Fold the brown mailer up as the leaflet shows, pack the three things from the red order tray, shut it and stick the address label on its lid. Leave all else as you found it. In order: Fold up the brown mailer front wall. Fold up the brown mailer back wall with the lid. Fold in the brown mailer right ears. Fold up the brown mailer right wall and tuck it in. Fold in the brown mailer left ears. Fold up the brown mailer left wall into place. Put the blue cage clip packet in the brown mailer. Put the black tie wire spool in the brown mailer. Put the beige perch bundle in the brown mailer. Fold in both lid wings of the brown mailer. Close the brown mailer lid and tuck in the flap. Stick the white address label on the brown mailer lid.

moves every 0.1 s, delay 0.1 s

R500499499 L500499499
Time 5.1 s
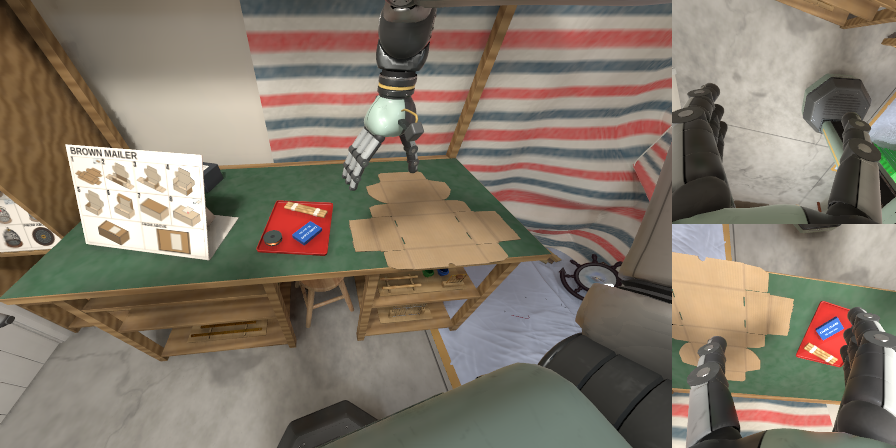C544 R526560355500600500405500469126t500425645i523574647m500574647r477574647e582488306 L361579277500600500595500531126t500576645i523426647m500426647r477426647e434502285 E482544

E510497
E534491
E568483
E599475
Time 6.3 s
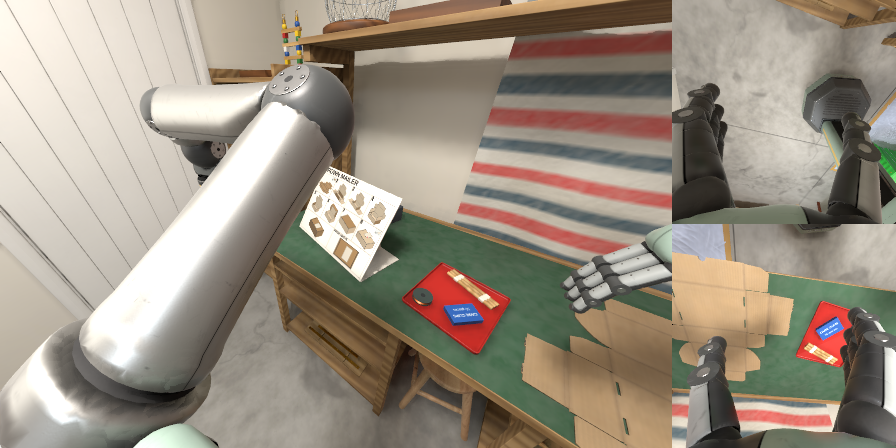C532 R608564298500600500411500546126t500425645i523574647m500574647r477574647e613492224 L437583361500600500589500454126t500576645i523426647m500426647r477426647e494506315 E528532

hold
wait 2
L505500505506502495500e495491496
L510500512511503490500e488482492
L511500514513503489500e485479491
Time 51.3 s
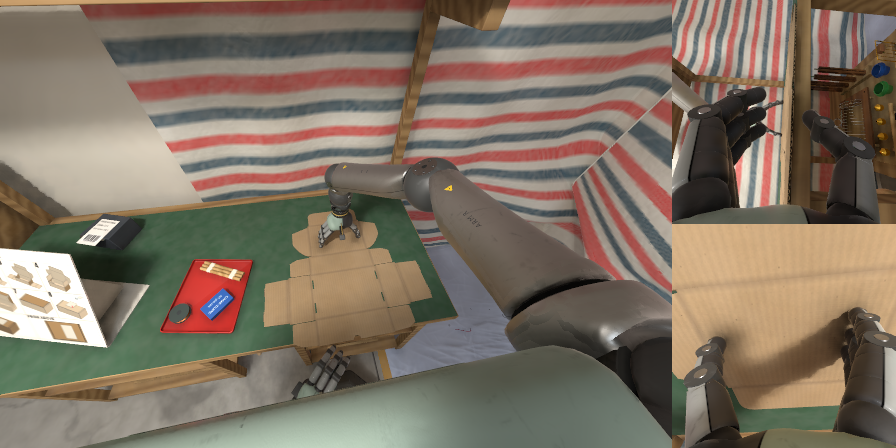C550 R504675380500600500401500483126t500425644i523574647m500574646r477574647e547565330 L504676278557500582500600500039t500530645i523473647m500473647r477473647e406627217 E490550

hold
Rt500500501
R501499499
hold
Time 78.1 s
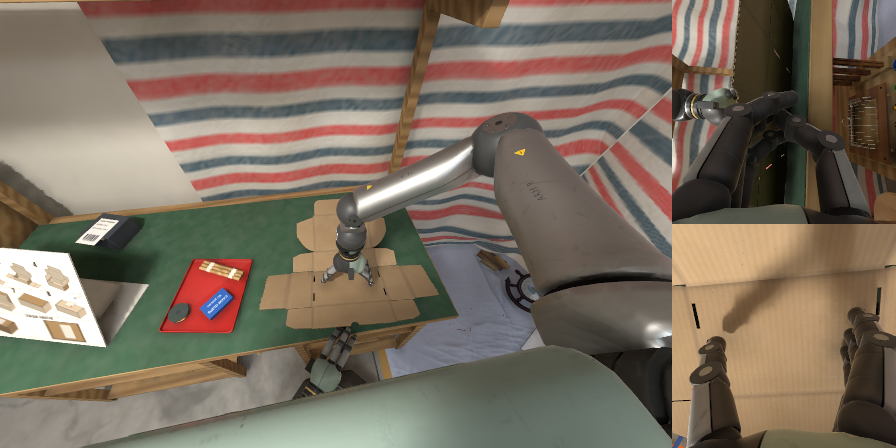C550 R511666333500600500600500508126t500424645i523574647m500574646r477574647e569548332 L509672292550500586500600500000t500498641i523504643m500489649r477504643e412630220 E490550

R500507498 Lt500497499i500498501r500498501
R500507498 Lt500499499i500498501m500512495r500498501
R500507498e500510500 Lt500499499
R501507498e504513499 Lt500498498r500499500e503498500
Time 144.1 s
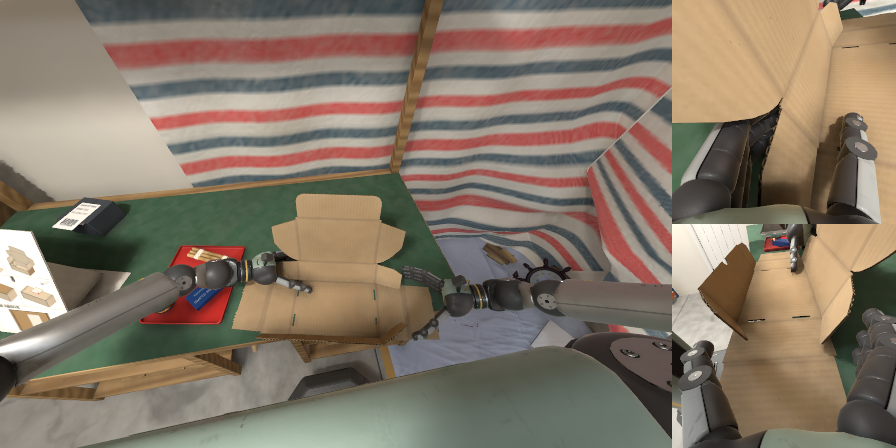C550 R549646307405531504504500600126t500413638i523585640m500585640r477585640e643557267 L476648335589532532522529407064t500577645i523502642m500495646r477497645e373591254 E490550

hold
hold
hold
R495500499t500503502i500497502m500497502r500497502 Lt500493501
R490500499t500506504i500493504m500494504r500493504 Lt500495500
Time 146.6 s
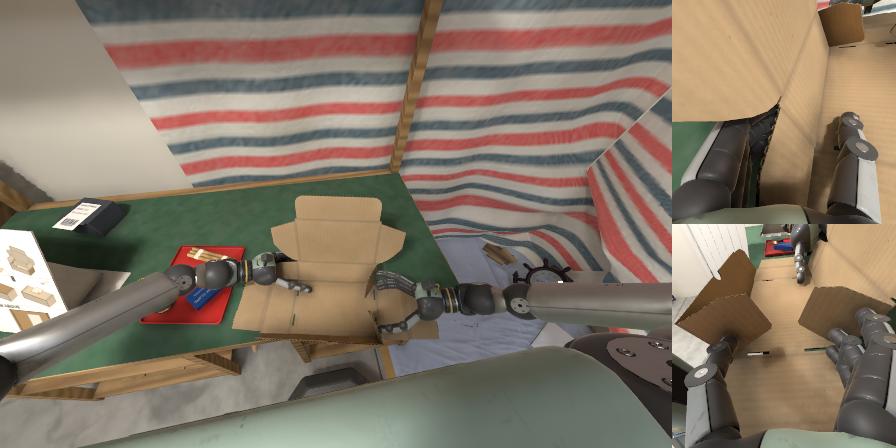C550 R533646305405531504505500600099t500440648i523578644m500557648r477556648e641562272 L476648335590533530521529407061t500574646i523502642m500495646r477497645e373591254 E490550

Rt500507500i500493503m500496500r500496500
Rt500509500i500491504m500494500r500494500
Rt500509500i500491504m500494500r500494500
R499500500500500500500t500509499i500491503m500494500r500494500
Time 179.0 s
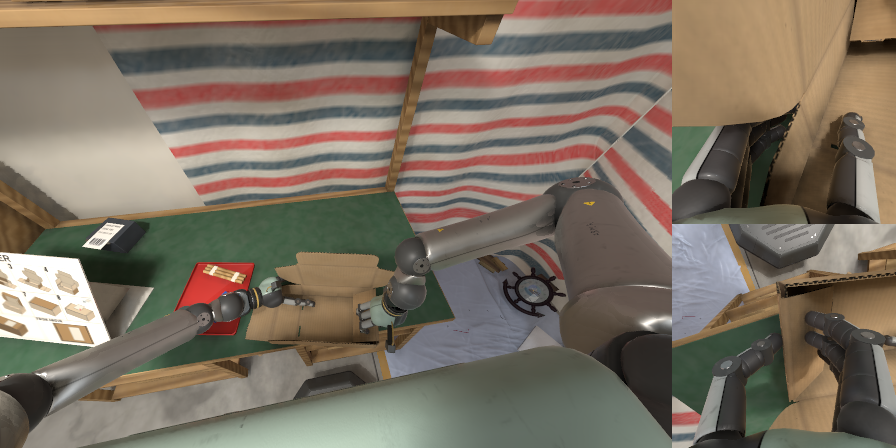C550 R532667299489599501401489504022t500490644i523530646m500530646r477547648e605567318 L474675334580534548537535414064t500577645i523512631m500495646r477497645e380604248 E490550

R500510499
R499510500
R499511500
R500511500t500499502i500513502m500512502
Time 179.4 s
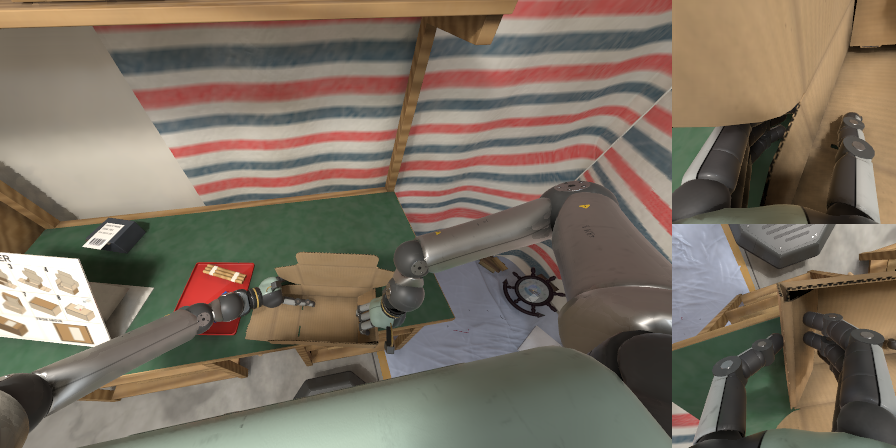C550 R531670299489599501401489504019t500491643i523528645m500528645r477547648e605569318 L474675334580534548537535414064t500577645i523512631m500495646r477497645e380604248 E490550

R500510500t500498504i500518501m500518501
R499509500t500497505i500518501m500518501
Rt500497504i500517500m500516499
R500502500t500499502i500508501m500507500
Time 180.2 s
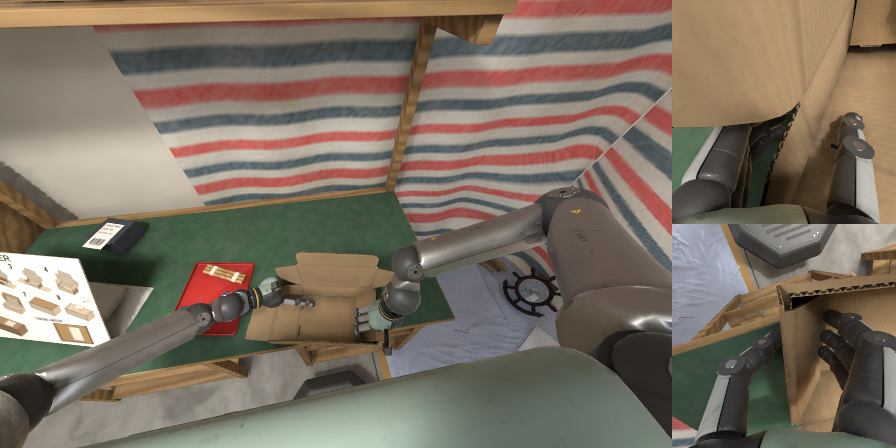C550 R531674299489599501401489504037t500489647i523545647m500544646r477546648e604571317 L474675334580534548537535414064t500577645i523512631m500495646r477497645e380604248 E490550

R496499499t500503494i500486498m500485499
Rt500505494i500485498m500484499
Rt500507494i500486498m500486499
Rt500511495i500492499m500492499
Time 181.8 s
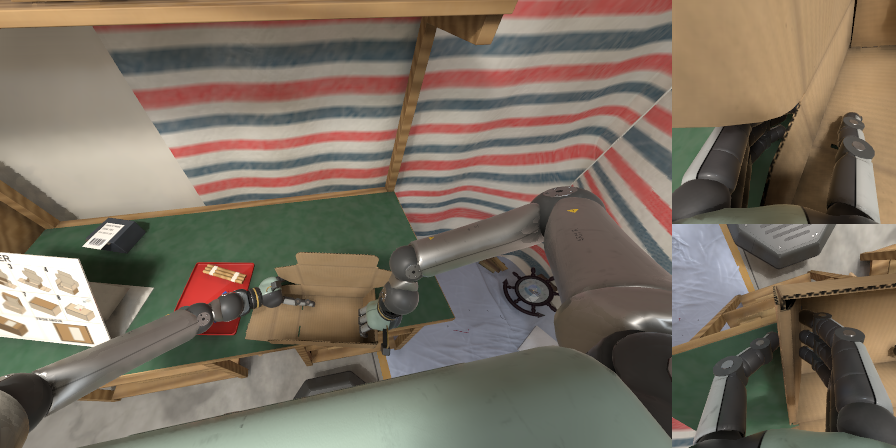C550 R530674299489599501401489504019t500486645i523522651m500523650r477522650e603572318 L474675334580534548537535414064t500577645i523512631m500495646r477497645e380604248 E490550

Rt500510498m500495500
Rt500514498m500495500
Rt500519496m500495500
R501502500499500500500t500521494
R501502499499500503500t500524490m500494499
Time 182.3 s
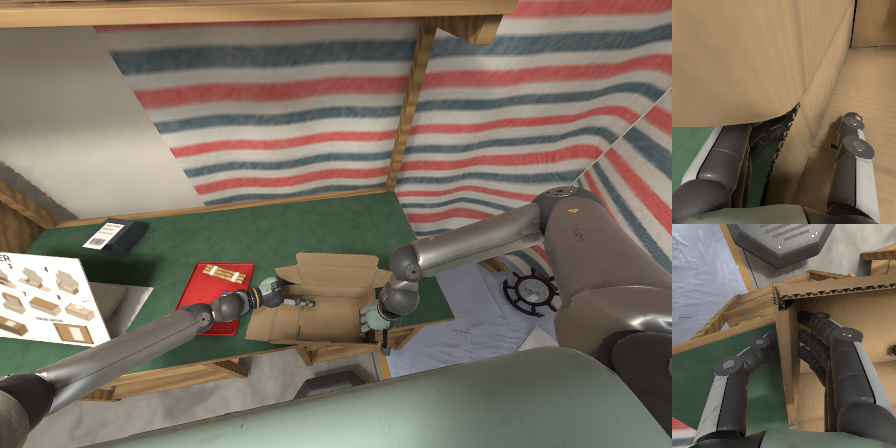C550 R530674299489599500401489504017t500488648i523523652m500523652r477522650e603571318 L474675334580534549537535414064t500577645i523512631m500495646r477497645e380604248 E490550

R500503499500500507500
R500503499500500509500
R500503499500500510500t500502497
R499503499500500510500t500499497
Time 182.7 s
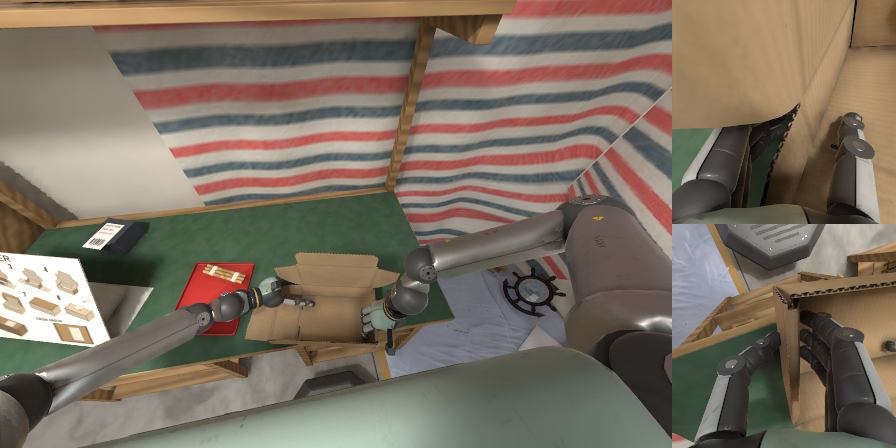C550 R530674299477597500403477503017t500489647i523524652m500524652r477523651e614571310 L473675334580535548537535414064t500577645i523512631m500495646r477497645e379604248 E490550

R499502500501501510500t500497497
R500502499500501510500t500501497
R502502499500500509500t500508495
R502502500501500506500t500516492i500495499
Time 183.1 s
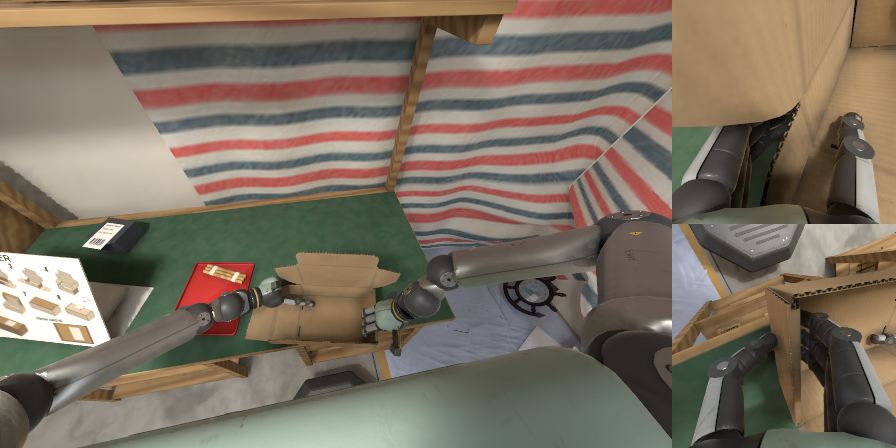C550 R530674299464593501407464504018t500485645i523520651m500520651r477520650e623571301 L474675334580534548537535414064t500577645i523512631m500495646r477497645e380604248 E490550

hold
Rt500506501
Rt500511500
Rt500506499i500483494m500483494r500486495
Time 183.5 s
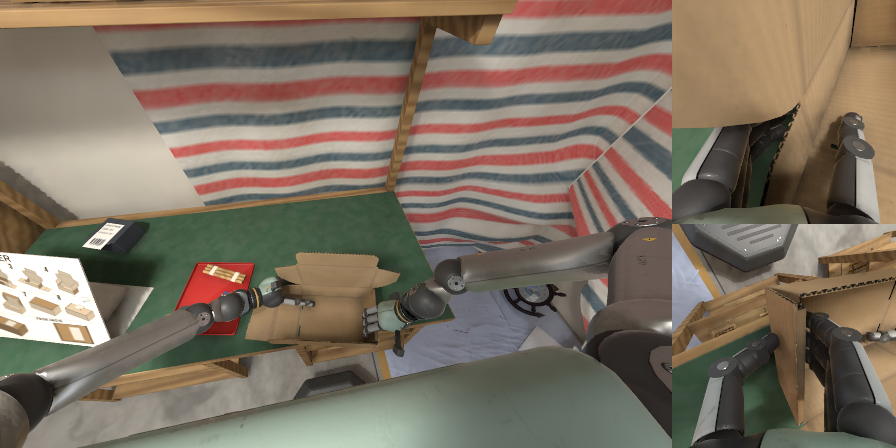C550 R530674299462593502407462504017t500487645i523521652m500521652r477521651e625571300 L474675334580534548537535414064t500577645i523512631m500495646r477497645e380604248 E490550

Rt500515492i500476491m500476491r500480492
Rt500525485i500471488m500471488r500473489
Rt500530482i500472488m500472488r500474489
Rt500530482i500476490m500476490r500479491
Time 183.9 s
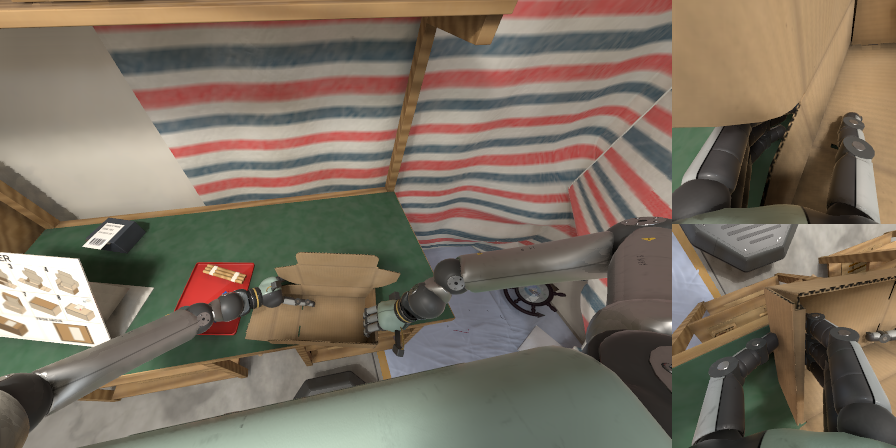C550 R530674299463593502407462504007t500487644i523511648m500511648r477512647e624571300 L474675334580534548537535414064t500577645i523512631m500495646r477497645e380604248 E490550

Ri500482492m500482492r500484493
Rt500525486i500485494m500485494r500487495
Rt500527484i500483493m500483493r500485494
Rt500528483
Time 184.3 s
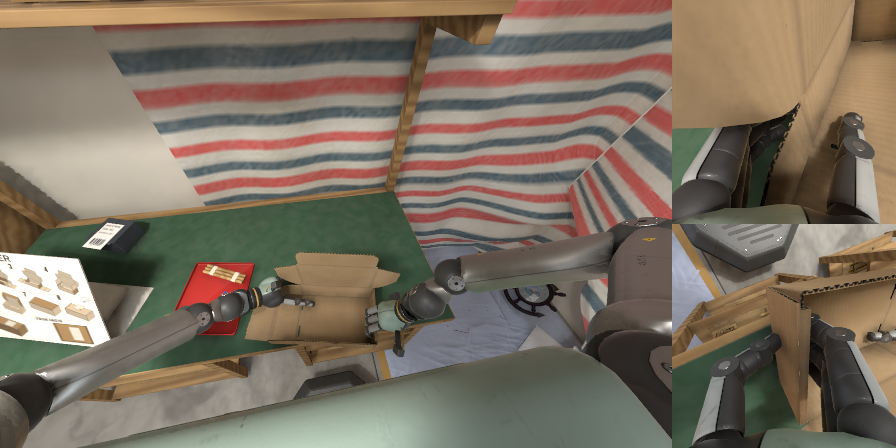C550 R531675299463593502407462504003t500489643i523510648m500510648r477510647e624571300 L473675334580535548537535414064t500577645i523512630m500495646r477497645e379604248 E490550

hold
L499508497i500503498
R499501500 L499503498503500502500i500501499
L500498499501500501500i500499500
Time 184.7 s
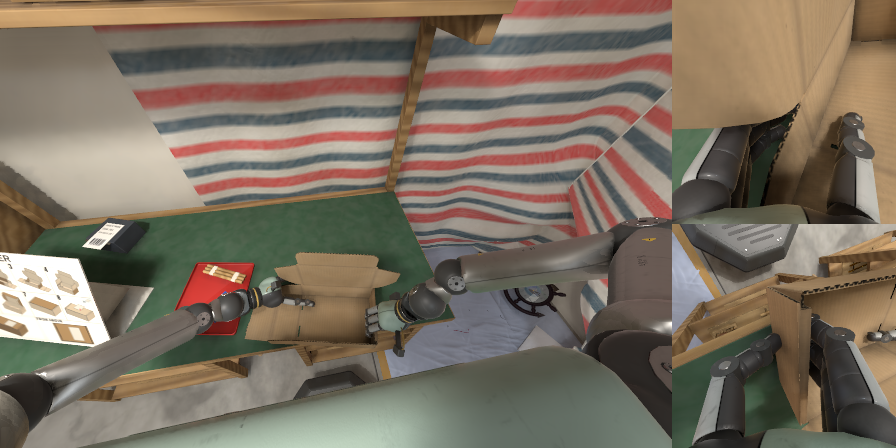C550 R530675299462593502407462504002t500490643i523510648m500510648r477511647e624571299 L473675333580535548537534414063t500576645i523512631m500495646r477497645e379603248 E490550

L498492500m500499500r500499500
R499501499 L495488501502500500500i500499500m500498500r500498500
L487489501i500499500
L480490501500500499500i500491505m500494500r500494500
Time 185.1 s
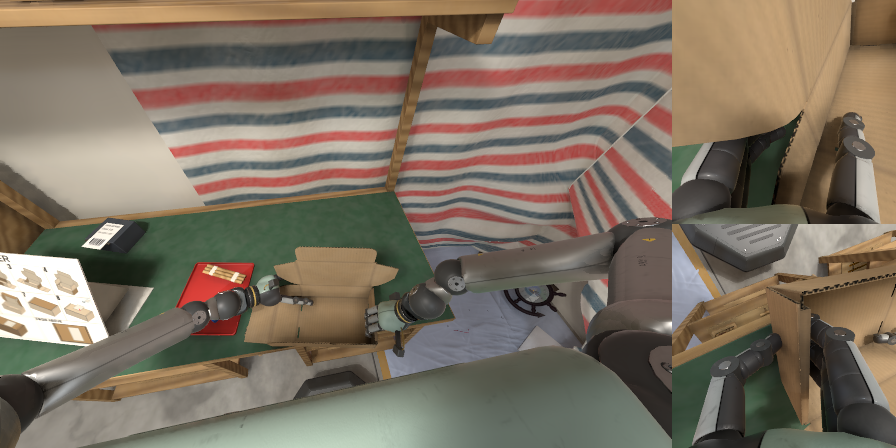C550 R530675299462593502407462504002t500490643i523510648m500510648r477511648e625571299 L471671334580535548537535414065t500576645i523511631m500494646r477496645e377601246 E490550

L474491502498500498500i500480510m500489501r500489501
L472491502496501497500i500469512m500483500r500482501
L470492500495501497500t500499500i500466510m500481500r500480501
L469492499494501497500t500500499i500466507m500479500r500478501
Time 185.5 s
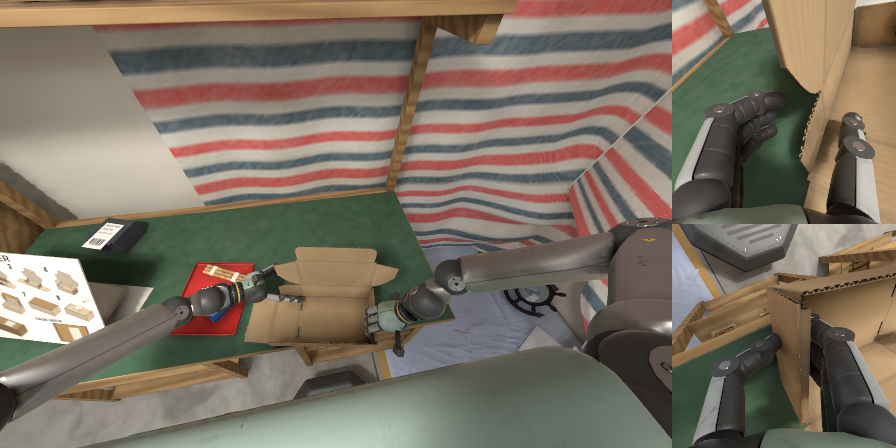C550 R530675299462593502407462504002t500490643i523510648m500510648r477511648e625571299 L459667334582534546537529412080t500576645i523483643m500479646r477480646e373596244 E490550

L467493496494501496500i500469504m500476501r500475501
L468495493494501496500i500471501m500475500r500474500
R500501499500499500500 L471496491495501497500i500473500m500475500r500475500
R500501500 L475497489496501497500i500478500m500478499r500478499
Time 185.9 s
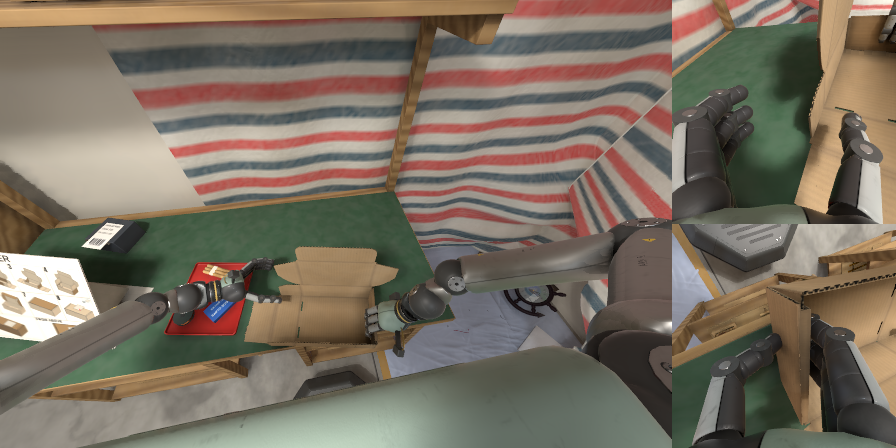C550 R531675299462593502407462503002t500490643i523510648m500510648r477511648e625571299 L446665332584534542538519409108t500576645i523446647m500450647r477450647e369591241 E490550

R501501502500498500500t500528482i500484493m500483493 L483499481496501497500i500481499m500481499r500480499
R502501504500496500500 L490500474496501498500i500488499m500483499r500487500e492490489
R502501505500495500500 L495500467496501498500r500491500
R502501506500495500500e496496507 L499500463497501498500r500494500
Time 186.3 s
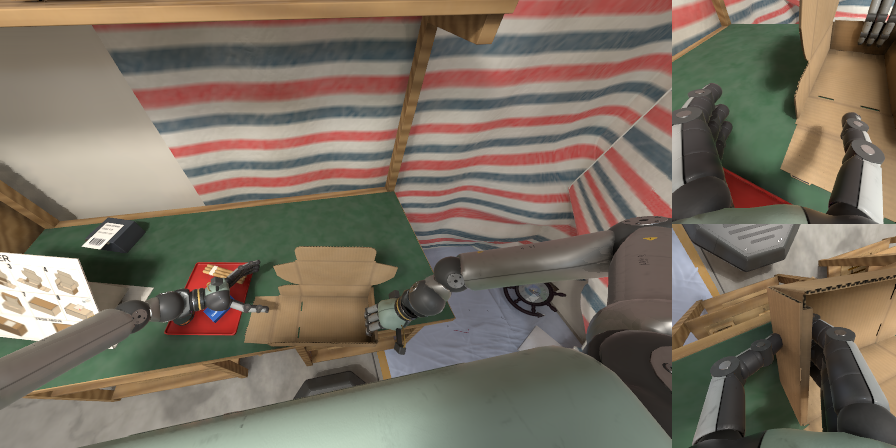C550 R531675300462593499407462499002t500491642i523511648m500511648r477511647e625570300 L440665321586533539537512408126t500576645i523426646m500427646r477429647e366586235 E490550

R502501507500494500500 L502501461497501497500
R503501508500493500500 L502502464496501497500
R503501508500492500500 L503502468497501498500t500500501
R502501508500491499500 L503503470498501499500
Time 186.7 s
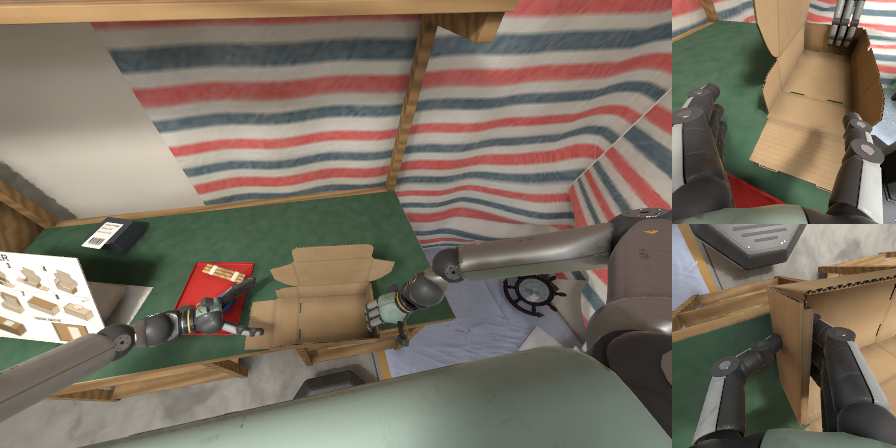C550 R532674304462592496408462490002t500491642i523511648m500511648r477511647e624568302 L441665306587532536536506407126t500577644i523426646m500426646r477426647e363582228 E490550

R501501508500491499500 L503503473498501499500
R501501509500492500500 L504504474498501499500t500499500
R500501508500492500500 L504504473498500499500
R500501508500492500500t500528482 L505504473498500498500
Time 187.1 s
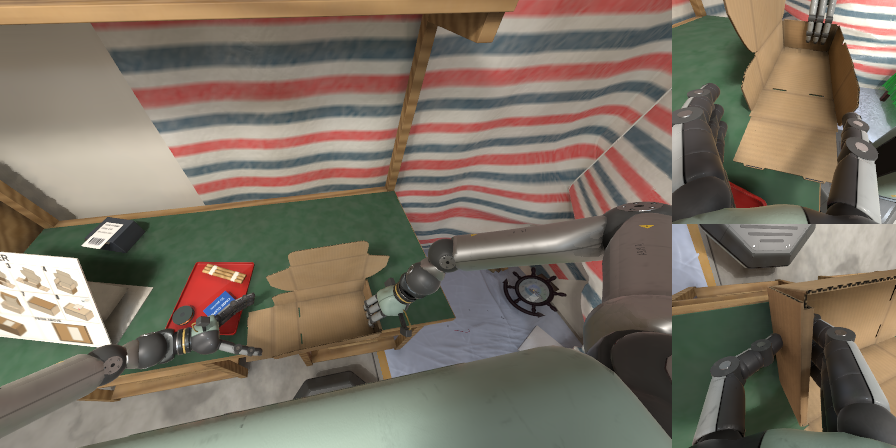C550 R532674307463592491410462479002t500491642i523511649m500511649r477511647e621567304 L442667294588532535536503407126t500576645i523426646m500426646r477426647e362580223 E490550

R500501508500493500500 L506505474
R501500507500494500500 L506505477499501499500
R501500505500495500500 L504504485
R500501503500495500500 L502501495499500500500
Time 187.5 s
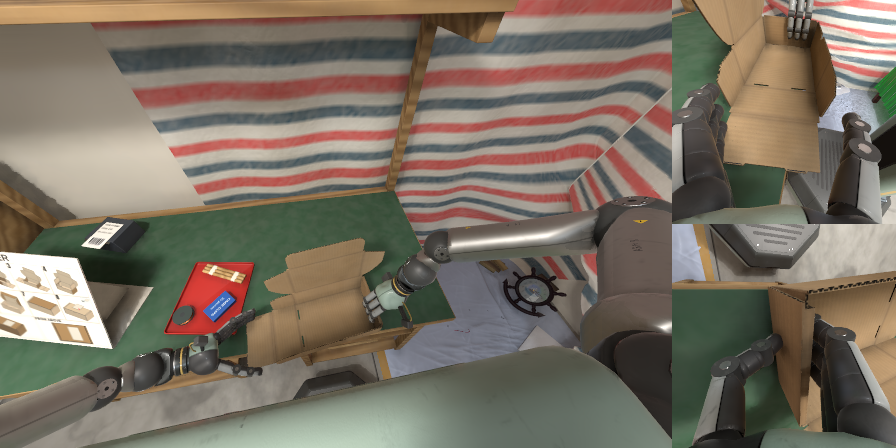C550 R532674310464592488412462471002t500491642i523511649m500511649r477511647e619566307 L445669285589531534535501406126t500576645i523426646m500426646r477426647e362579220 E490550

R500501503
R500501502501498499500 L501499500500500500500
hold
hold
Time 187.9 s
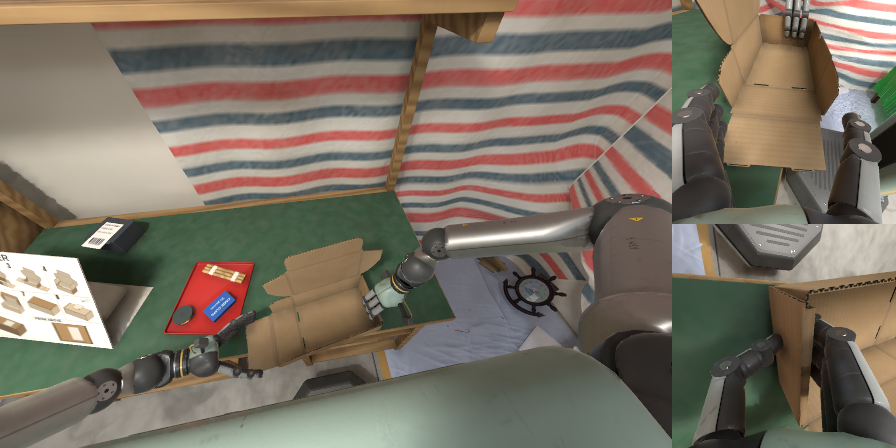C550 R532674311465593487413462467002t500491642i523512649m500511649r477511647e618566308 L445669285589531534535500406126t500576645i523426646m500426646r477426647e362579220 E490550

hold
L500500499
Rt500511493i500503500m500504500r500506500
Rt500481502i500511501m500511501r500511501
Rt500472506i500518504m500518504r500518504
Rt500473506i500519503m500519503r500518503
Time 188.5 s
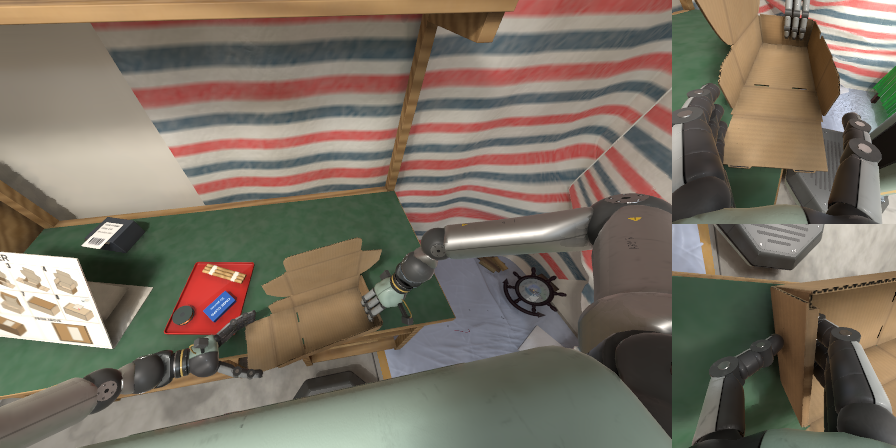C550 R531675311465593487413463467022t500481644i523521650m500521650r477521649e618566308 L445669285589531534535500406126t500576645i523426646m500426646r477426647e362579220 E490550

Rt500472502i500519502m500519502r500519502
Rt500471499i500517500m500517500r500519501
Rt500475499i500515499m500515499r500518500
Rt500482499i500513498m500514498r500516498
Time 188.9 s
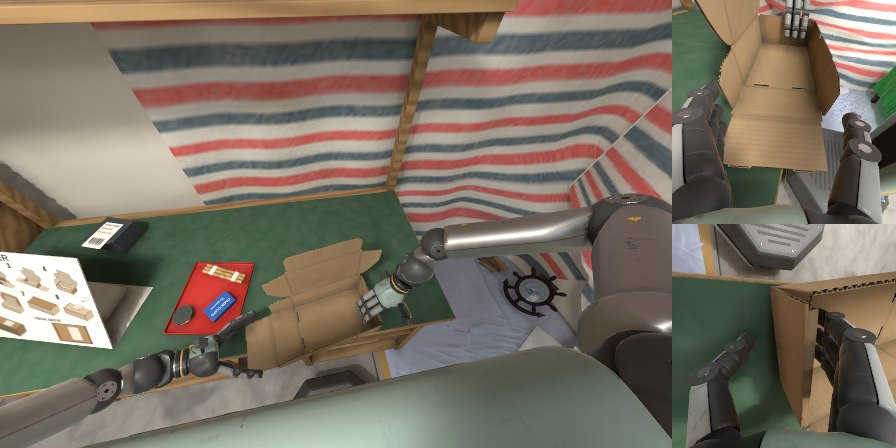C550 R532675311465593487413463467075t500449646i523543652m500542652r477544652e618566308 L445669285589531534535500406126t500576645i523426646m500426646r477426647e362579220 E490550

Rt500487499i500512497m500513497r500513497
Rt500487499i500512497m500513497r500513497
Rt500486498i500513497m500513497r500512497
Rt500484496i500511497m500510497
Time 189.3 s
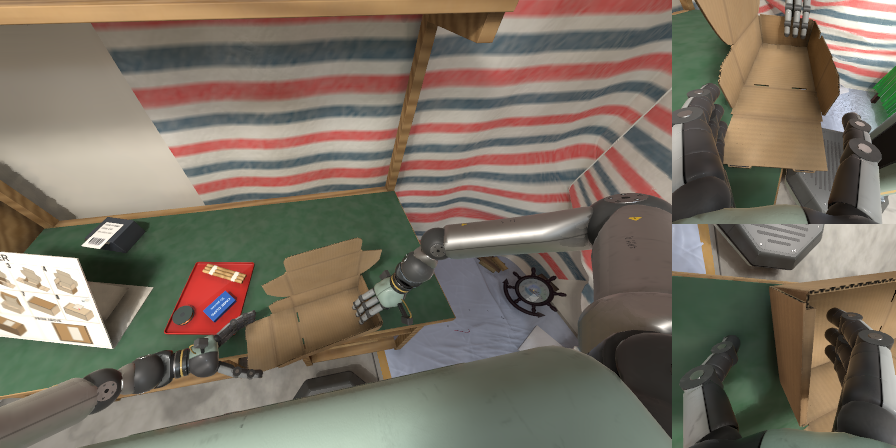C550 R531674311465593487413463467102t500438646i523557649m500558649r477560648e618566308 L445669285589531534535500406126t500576645i523426646m500426646r477426647e362579220 E490550

Rt500483495
Rt500483494
R502502499499500501500t500485494 Lt500504498i500495498m500495498r500496498
Rt500489496 Lt500514492i500486493m500486493r500486492
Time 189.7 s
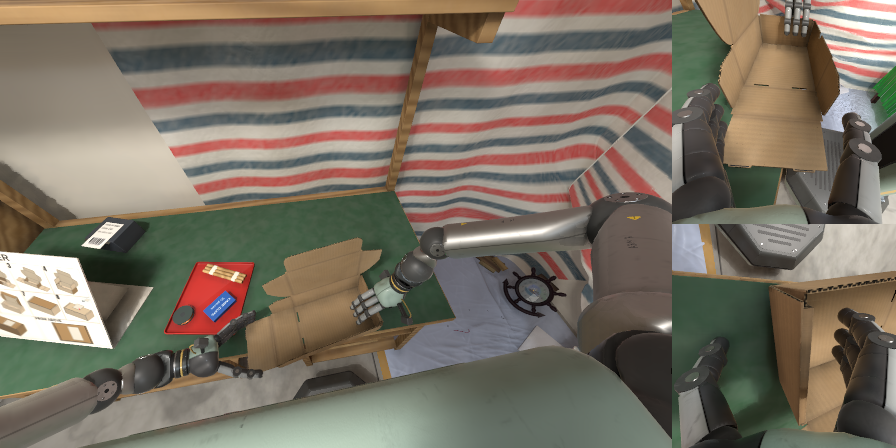C550 R531674311466593487413463467120t500425642i523564647m500564647r477564647e618566308 L445669285589531534535500406126t500576645i523425646m500425646r477425647e362579220 E490550

Rt500496499 Lt500522485i500477487m500477487r500477486
Rt500503503 Lt500523482i500477484m500477484r500477484
Rt500508505 Li500484488r500484488
Rt500511506
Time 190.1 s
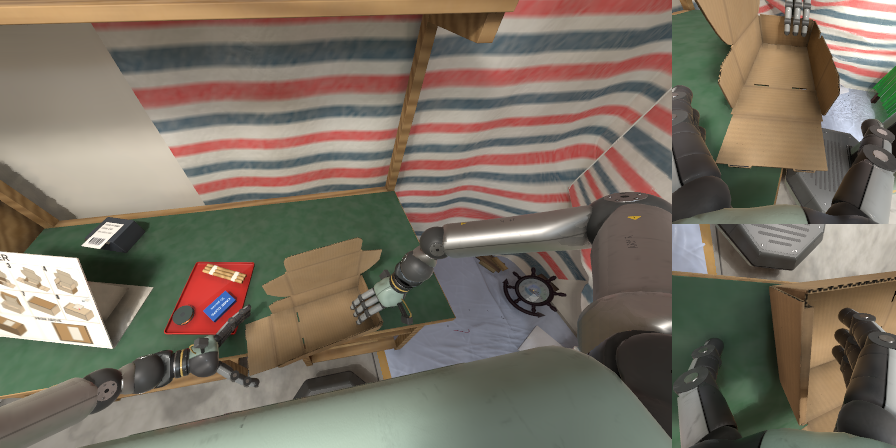C550 R532674312466593487413464467122t500424643i523564647m500564647r477564647e618566308 L445669285589531534535500406126t500598629i523401631m500401631r477401631e362579220 E490550

hold
Rt500506504
R498503498499500502500t500501501
R495502498501500497500t500494497
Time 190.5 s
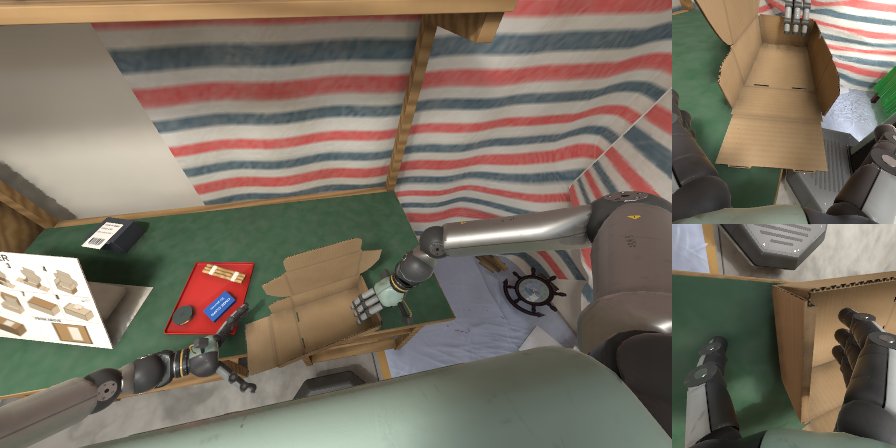C550 R532674312467594488412465467120t500425645i523564647m500564647r477564647e617566309 L445669285589531534535500406126t500602625i523398629m500400630r477399629e362579220 E490550

R493501499503500491500t500485492
R491499500504501488500t500483490
R491498500505501487500t500489493
R491499500505501487500
